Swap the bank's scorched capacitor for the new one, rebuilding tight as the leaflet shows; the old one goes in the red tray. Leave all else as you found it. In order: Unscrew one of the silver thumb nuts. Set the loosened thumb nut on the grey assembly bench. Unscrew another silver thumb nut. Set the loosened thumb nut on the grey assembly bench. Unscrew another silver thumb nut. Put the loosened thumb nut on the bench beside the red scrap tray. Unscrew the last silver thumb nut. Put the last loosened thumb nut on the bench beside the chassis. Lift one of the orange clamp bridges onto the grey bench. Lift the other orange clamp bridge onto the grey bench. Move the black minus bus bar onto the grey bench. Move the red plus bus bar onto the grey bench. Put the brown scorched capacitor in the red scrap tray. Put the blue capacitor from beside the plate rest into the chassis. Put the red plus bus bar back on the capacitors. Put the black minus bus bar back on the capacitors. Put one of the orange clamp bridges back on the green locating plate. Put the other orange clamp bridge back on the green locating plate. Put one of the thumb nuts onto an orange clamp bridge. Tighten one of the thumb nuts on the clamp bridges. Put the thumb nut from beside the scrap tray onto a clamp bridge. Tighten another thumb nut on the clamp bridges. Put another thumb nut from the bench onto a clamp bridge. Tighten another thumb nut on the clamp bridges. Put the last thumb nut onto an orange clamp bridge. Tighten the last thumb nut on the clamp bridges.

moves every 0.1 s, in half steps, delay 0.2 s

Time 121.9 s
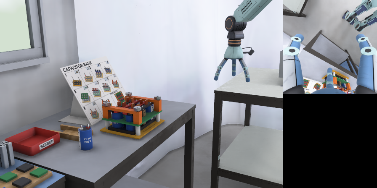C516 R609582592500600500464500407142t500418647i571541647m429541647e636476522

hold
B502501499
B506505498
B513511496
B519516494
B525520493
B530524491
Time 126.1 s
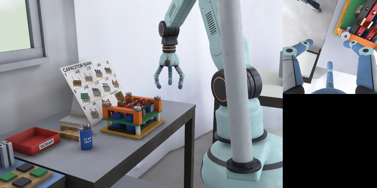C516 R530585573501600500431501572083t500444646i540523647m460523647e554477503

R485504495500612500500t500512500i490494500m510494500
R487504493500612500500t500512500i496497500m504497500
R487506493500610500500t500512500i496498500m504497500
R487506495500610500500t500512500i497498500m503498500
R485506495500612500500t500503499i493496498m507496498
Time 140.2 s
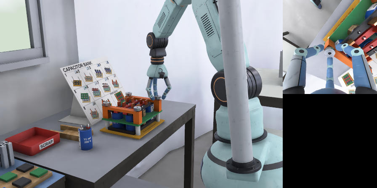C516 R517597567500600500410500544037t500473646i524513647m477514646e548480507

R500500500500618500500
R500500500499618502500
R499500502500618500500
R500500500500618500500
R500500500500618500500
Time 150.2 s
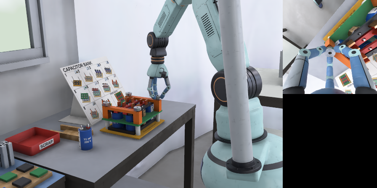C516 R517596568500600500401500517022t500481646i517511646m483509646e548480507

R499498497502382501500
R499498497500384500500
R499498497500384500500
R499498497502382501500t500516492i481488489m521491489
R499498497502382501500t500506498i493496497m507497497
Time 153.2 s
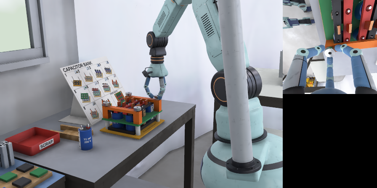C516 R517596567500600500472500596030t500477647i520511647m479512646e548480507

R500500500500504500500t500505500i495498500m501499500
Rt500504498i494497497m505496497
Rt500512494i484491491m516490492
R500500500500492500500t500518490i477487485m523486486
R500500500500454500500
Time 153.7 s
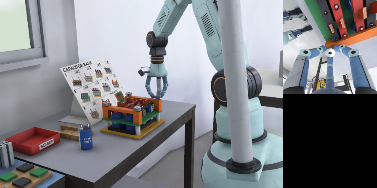C516 R517596567500600500490500599025t500481647i518510647m481511647e548480507

R500500500499414502500
R500498500499398502500t500518490i477486485m524487485
R500498500502394501500t500520490i476485484m526486484
R500498500502394501500
R499498502500394500500t500520489
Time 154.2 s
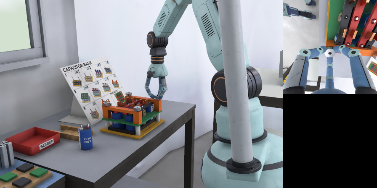C516 R517596567500600499432500573023t500482646i516510646m482510646e548480507

R499500502500394500500
R498498499502394501500
R498498499502394501500
R498498499500394500500
R498498499500394500500
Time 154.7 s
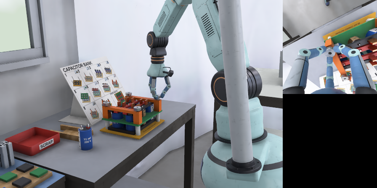C516 R517596567500600500402500481022t500481646i516509646m482510646e548480507

R498496499500396500500
R498494499502396501500
R498494499502394501500
R499496497500394500500
R499496497500400500500
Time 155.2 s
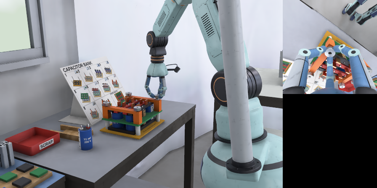C516 R517595568500600500463500407022t500481646i517509646m483510646e548480507

R499498497500438500500
R499498497
hold
hold
R500484500
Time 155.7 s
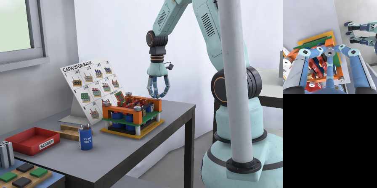C516 R517595568500600500521500402022t500481646i517509646m483510646e548479506

R499470502499506502500
R502476513499516502500
R505492527498530499500
R506514536498554499500
R505530540500576500500
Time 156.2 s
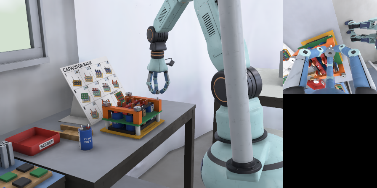C516 R517590570499600500512500401022t500482646i517509646m483511646e550479505

R506536543501590498500
R506536543501598498500
R506538543500602500500
R507538541500602500500
R506538543500602500500
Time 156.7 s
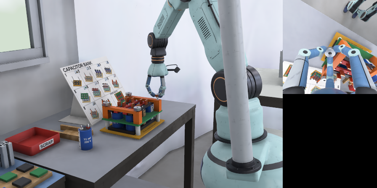C516 R518599581500600499438500422022t500482646i517509646m483511646e546484516

R504538542502602501500
R507538541503602499500
R507536541500602500500
R506536543500602500500
R506538543500600500500
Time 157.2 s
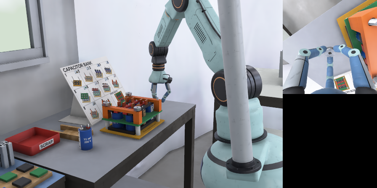C516 R520609593500600500400500508022t500482646i517509646m483511646e544493527

R505540544502596501500
R505540544502588501500
R507538541500560500500
R505534534500532500500
R503528520
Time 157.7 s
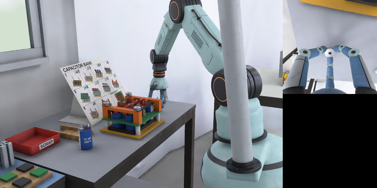C516 R521620605500600500442500582022t500482646i517509646m483511646e542503539

R502520507502502501500t500515492i480490489m519489489
R500510500t500505498i493496497m507496497
Rt500499500i501500500m499500500
Rt500497500i503501500m498501500
Rt500495500i504502500m496502500
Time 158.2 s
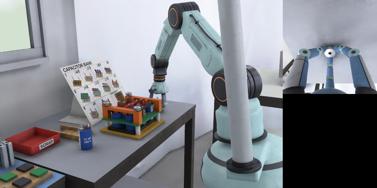C516 R522625608500600500450500587024t500481646i517509646m482511646e542509544

Rt500491500i507504500m493504500
Rm493504500
Rt500496500i504503500m497502500
Rm499500500
Ri500501500m501499500
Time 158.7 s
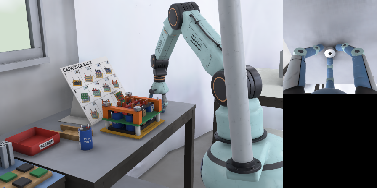C516 R521626608500600500450500586041t500471646i525513646m475515646e542509544

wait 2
R500482500
R498462499500506500500
R494440498500530500500
R489424494500556500500
R480426491500582500500
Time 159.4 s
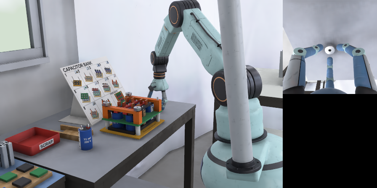C516 R521620608500600500454500589041t500471646i525515646m475514646e542507542

R473436486498600499500
R464446481498606499500
R457454478500606500500
R451462476500610500500
R448470473497608501500
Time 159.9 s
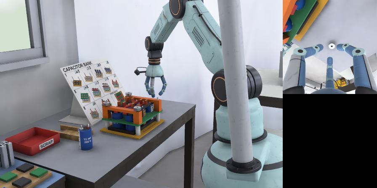C516 R514602604500600500538500593041t500471646i525515646m475514646e542499534

R444476472499608502500
R443480469500608500500
R441482468498610499500
R439482468498608499500
R439484468500596500500
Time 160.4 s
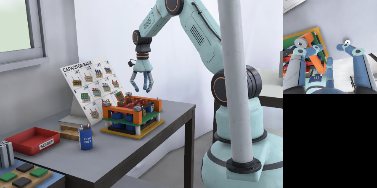C516 R499594596500600500599500515041t500471646i525515646m475514646e538495528

R441484468500582500500
R450486474499554502500
R462490482499524502500
R480494491500508500500
hold
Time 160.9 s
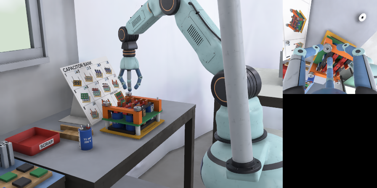C516 R484590588500600500584500446041t500471646i525515646m475514646e532495523

hold
R500500500
R500502500500502500500
R502506501500510500500
R502512501500516500500
R502520501499514502500
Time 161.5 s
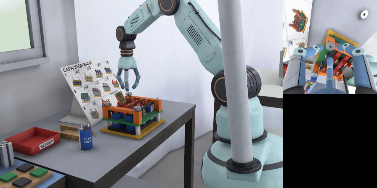C516 R483590587500600500583500444041t500471646i525515646m475514646e531495522

R502524501499510502500
R502524501500506500500
R502522501t500504500i496498500m503498500
R500514500
R500506500t500504500i496498500m504498500
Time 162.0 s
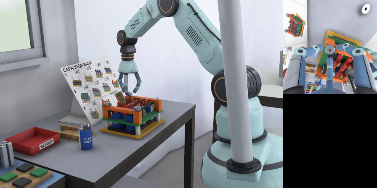C516 R483595587500600500576500435041t500471646i525515646m475514646e531497524

Rt500504500i496498500m504498500
Rt500504500i496498500m504498500
Rt500504500i496498500m504498500
Rt500499500i496497500m504498500
Ri501500500m504498500
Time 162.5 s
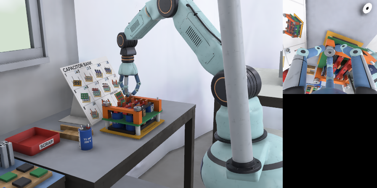C516 R483597587500600500576500435029t500477646i520512646m480512646e530497524

Rt500501500i499499500m500499500
R500502500500492500500t500510497i489494495m510494495
R500502500500450500500t500516494i481489490m517490490
R500500500500406500500t500516493i481489489m518490489
R500500500500388500500t500516493i481488489m519490489
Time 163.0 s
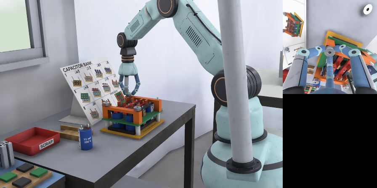C516 R483597587500600500581500441024t500478646i517511646m483509646e530497524

R500500500502384501500t500518491i479486486m521489487
R500498500502382501500t500520490i477485484m524487485
R500498500500380500500i475484483m525486484
R498500499500380500500t500520490
R499498497500382500500
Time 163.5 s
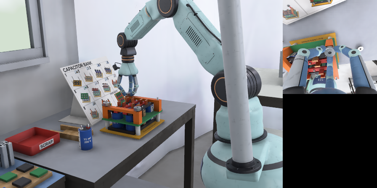C516 R484597587500600500591500542023t500480646i517511646m484509646e531497524

R499498497500382500500
R499500497500382500500
R501498498500382500500
R499498497500382500500
R499500497500382500500
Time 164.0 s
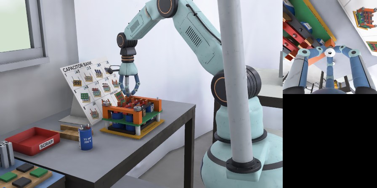C516 R483597587500600500500500600023t500480646i516511646m484510646e530498524

R501498498500380500500
R501498496500384500500
R501500496500384500500
R501498496500382500500i476483483m525487484
R501498496500382500500
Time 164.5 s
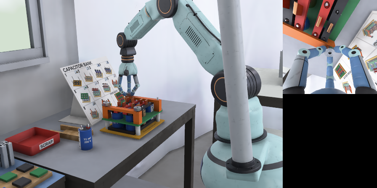C516 R483597588500600500410500544023t500480646i516511646m484510646e530497524

R501500496500384500500
R501498496500382500500
R501498498500382500500
R501498498500384500500
R503498499500384500500
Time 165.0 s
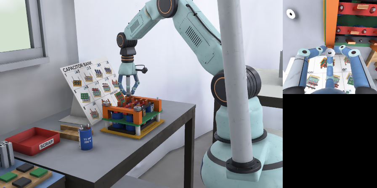C516 R483597587500600500422500437022t500480646i516511646m484510646e530497524

R503498499502380501500t500515493i482487489m520490489
R503498499502382501500t500505498i493495497m507496497
R503498499500390500500t500499500i501500500m499500500
R501500498500432500500t500497500i503502500m497502500
R500500500500476500500t500496500i504503500m496503500
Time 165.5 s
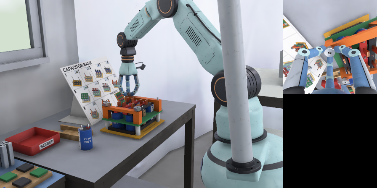C516 R483597587500600500522500402024t500479646i516511646m483509646e530497524

Ri503502500
hold
R500500500500510500500i502500500m498502500
R500500500500550500500t500499500i502500500
R500500500500594500500i502500500
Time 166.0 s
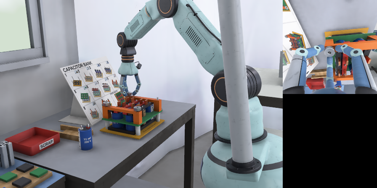C516 R483597587500600500540500408034t500474647i520514646m479512646e530497524

R500500500500614500500i502500500
R500500500498618499500m499500500
R500500500498618499500
R500500500499618497500
R500500500501616498500
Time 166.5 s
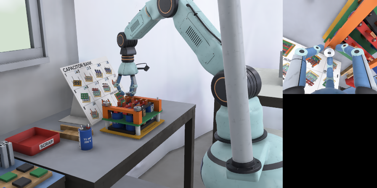C516 R483597587500600500450500413037t500474647i523513646m477513646e531497524

R500500500500616500500
R500500500500618500500
R500500500498618499500
R500500500498618499500
R500500500500618500500
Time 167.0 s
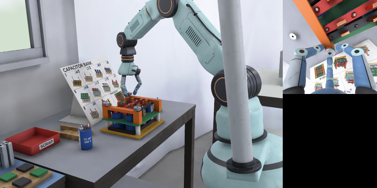C516 R483597587500600500400500507037t500474647i523513646m477513646e530497524

R500500500500620500500
R500500500500616500500
R500500500500616500500
R500500500500618500500
R500500500500618500500
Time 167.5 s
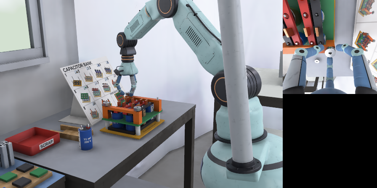C516 R483597587500600500463500593037t500474647i523513646m477513646e530498524

R500500500500618500500
R500500500500618500500
R500500500500618500500
R500500500500618500500
R500500500500616500500
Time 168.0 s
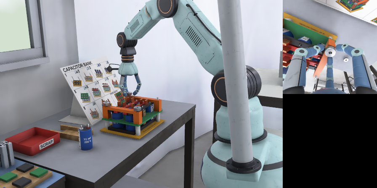C516 R483597587500600500568500573037t500474647i523513646m477513646e530497524

R500500500500616500500
R500500500500618500500t500505500i496498500m504498500
R500500500500618500500
R500500500500610500500t500505500i496498500m504498500
R500500500500566500500t500505500i496498500m504498500
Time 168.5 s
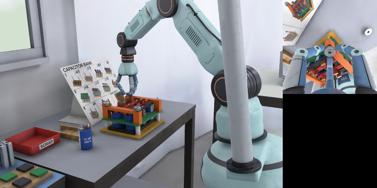C516 R483597587500600500595500470033t500476647i522513646m478513646e530497524

R500500500500522500500t500500499i496498500m504498500
Rt500499499i496497500m504498500
Rt500503499i499499499m501499499
R500500500500490500500t500512497i490494495m510494495
R500500500500450500500t500519492i480489488m520489488
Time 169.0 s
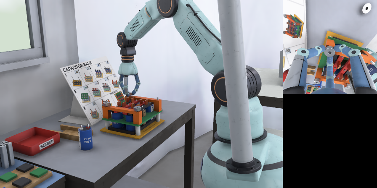C516 R483596587500600500575500434027t500477646i518510647m482510647e530497524

R501500498500406500500t500523489i474485483m526486483
R501500498500386500500
R501500498500382500500
R501500498500380500500t500521489
R501500498500380500500
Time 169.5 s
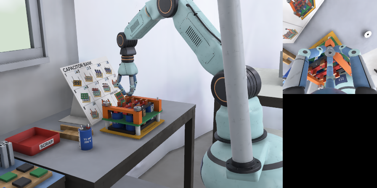C516 R483597587500600500600500499023t500481646i517510646m484510646e530497524

R501500498500382500500
R500498500500384500500
R500498500500382500500
R501500498500382500500
R501500498500382500500
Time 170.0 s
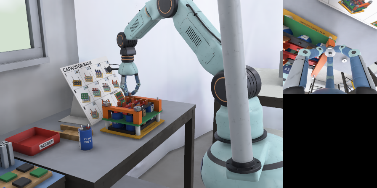C516 R483597587500600500544500590022t500481646i517511646m484510646e530497524

R501498498500380500500
R501498498500382500500
R501500498500382500500
R501500498500382500500
R501498498500382500500m525486484
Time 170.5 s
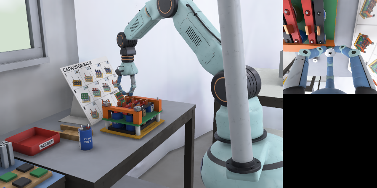C516 R483597587500600500438500579022t500481646i517511646m484510646e530497524

R499498497500382500500
R499500497500380500500
R501500498500384500500
R501498498500382500500
R501498498500382500500m525487485
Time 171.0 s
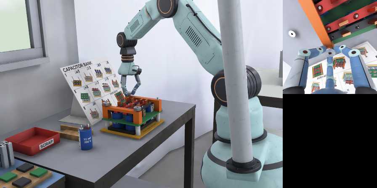C516 R483597587500600500403500478022t500481646i516511646m483510646e530498524

R501500498500384500500
R501500496500382500500t500521489m526487484
R501498496500382500500t500516492i481488489m521490489
R501498498500382500500t500506498i493496497m507496497
R501500498499390502500t500499500i501501500m499500500
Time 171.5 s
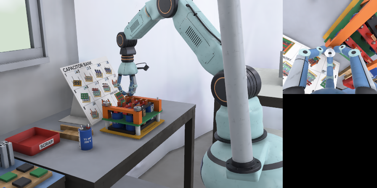C516 R483596588500600500478500402022t500481646i516511646m483510646e530498524

R501500498499432502500t500497500i503502500m497502500
R501500498500478500500t500496500i504502500m496503500
Rt500495499i505502500m496504500
Rt500495499m497502500
R500500500500508500500t500497500
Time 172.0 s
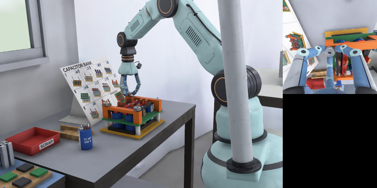C516 R483596587500600500541500409031t500476647i520513646m479512646e531497524

R500500500500550500500t500499500
R500500500500594500500
R500500500500614500500t500501500
R500500500500618500500
R500500500498618499500
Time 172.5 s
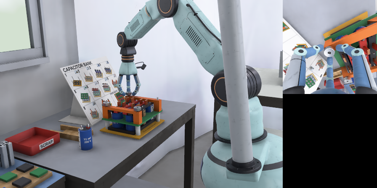C516 R483596587500600500494500400037t500473646i523514646m477513646e531497524

R500500500498618499500
R500500500499618497500
R500500500500618500500
R500500500500618500500
R500500500498618499500
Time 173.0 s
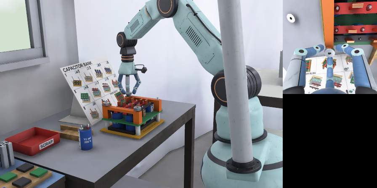C516 R483596587500600500407500462037t500473646i523514646m477513646e530497524

R500500500498618499500
R500500500500618500500
R500500500500616500500
R500500500500618500500
R500500500498618499500
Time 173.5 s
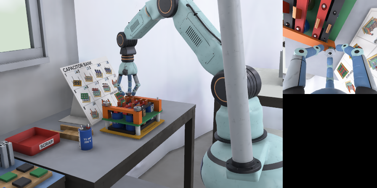C516 R483596587500600500426500567037t500473646i523514646m477513646e530497524

R500500500498618499500
R500500500500618500500
R500500500500618500500
R500500500500616500500
R500500500500618500500
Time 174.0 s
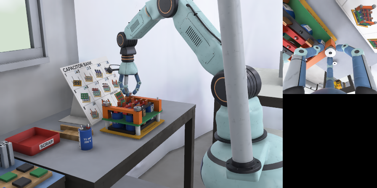C516 R483596587500600500529501596037t500473646i523514646m477513646e530497524

R500500500500620500500
R500500500498618499500
R500500500498618499500
R500500500500616500500t500504500i497497500m504498500
R500500500501618498500
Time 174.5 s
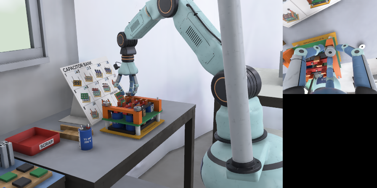C516 R483596587500600499599501515037t500473646i523514646m477513646e531497524

R500500500501610498500t500504500i496497500m504498500
R500500500500568500500t500504500i496498500m504497500
R500500500500524500500t500499500i496498500m504497500
Ri498499500m504497500
Rt500504499i495498498m504498498
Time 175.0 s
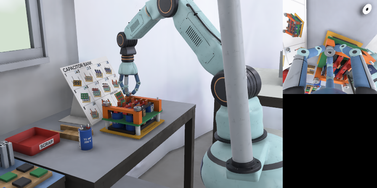C516 R483596587500600500576500435027t500478647i519511647m482511647e531497524

R500500500500490500500t500513496i486492493m514492493
R500500500500450500500t500514495i485492492m515492492
R500500500500406500500t500514494i483490490m517490490
R500500500500386500500t500515493i481488489m520489488
R500500500500382500500t500517491i478487486m522488486
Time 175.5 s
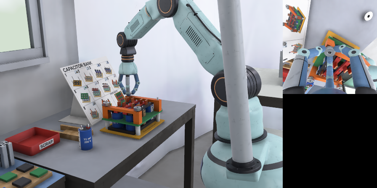C516 R483596587500600500590500456024t500479646i517510646m483509646e531497524

R500500500499382502500t500519490i476486484m524487484
R500498500499382502500t500520490i475485484m525486484
R500498500500380500500
R499498497502380501500
R499498497502384501500
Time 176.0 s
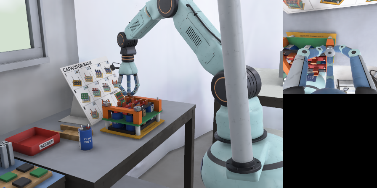C516 R483596587500600499578501562023t500480646i517510646m484510646e531497524

R501498498500382500500
R501498498500382500500
R499498497500382500500
R499498497500382500500
R501498498500382500500
